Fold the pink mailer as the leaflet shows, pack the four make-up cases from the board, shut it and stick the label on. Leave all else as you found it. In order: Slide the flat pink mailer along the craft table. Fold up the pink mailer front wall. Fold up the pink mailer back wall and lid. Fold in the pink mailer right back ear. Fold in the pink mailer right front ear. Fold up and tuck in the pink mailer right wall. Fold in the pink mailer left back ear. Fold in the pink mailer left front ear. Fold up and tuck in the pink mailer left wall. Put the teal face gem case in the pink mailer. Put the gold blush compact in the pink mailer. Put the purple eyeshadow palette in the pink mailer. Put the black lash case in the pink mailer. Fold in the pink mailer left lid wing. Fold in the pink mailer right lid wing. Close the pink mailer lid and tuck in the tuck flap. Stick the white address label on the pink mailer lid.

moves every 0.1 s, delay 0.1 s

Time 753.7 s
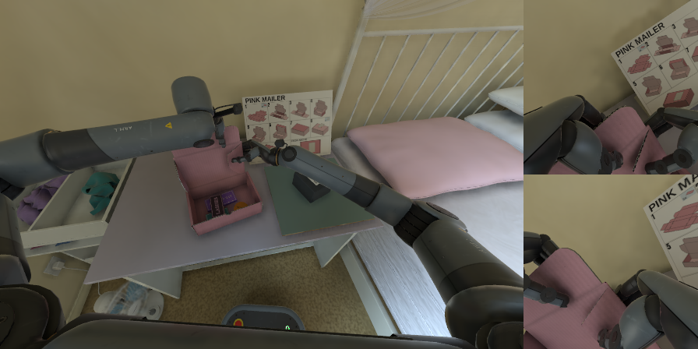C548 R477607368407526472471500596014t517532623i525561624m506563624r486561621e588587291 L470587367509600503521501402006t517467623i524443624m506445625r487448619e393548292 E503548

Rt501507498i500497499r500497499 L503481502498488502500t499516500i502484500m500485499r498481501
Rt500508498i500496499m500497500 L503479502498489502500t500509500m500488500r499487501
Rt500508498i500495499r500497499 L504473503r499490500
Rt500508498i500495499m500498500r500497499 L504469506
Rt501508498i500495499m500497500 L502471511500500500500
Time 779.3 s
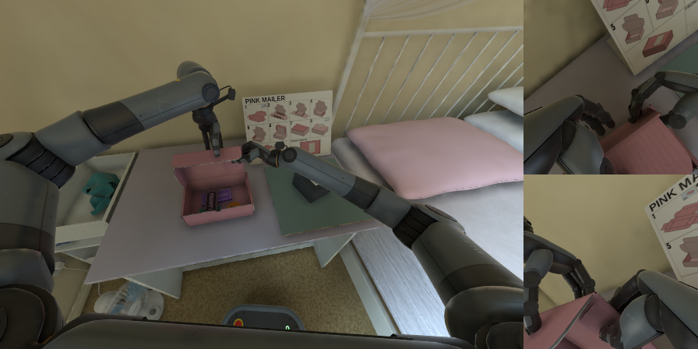C548 R477609367408526472471498596004t517536623i524556624m506557623r486558620e588588290 L465595364511581443518442421069t517496623i527411625m506411624r484410621e403551302 E503548

hold
Rt502513496i500497500 Lt500502500i500502500m500503500r500502500
L501502499i500504499m500505500r500504500
L501503498t500503499i500504499m500505500r500504500
Rt502512496i500498499 L501504497i500505500m500504500r500504500
Rt502510497i500499499m500496498r500498499 L501504497t500494501i500502501m500501500r500505500
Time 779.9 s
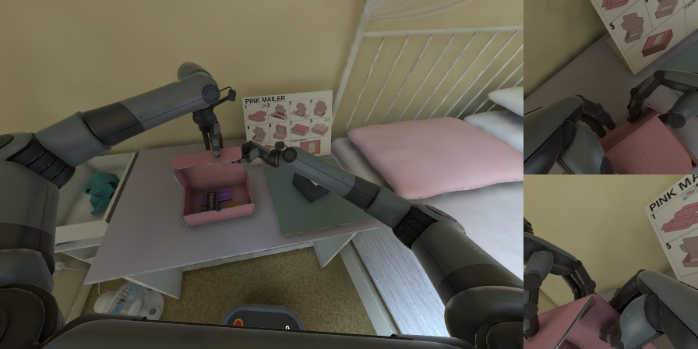C548 R477609367408526472471498596004t516536623i524555624m506557623r486559620e588588290 L465596363511581443518442421067t517499624i527415624m506415624r484414621e403551302 E503548

Rt502508498m500497499r500499499 L501505498t500493501m500499500
Rt502507498 L500505499t500491500i500503500m500502500r500505500
Rt502509497i500499500 L500505499m500502500r500504500
Rr500499500 L500505500
Rm500496498 Lt501493500i500503500m500503500r500504500
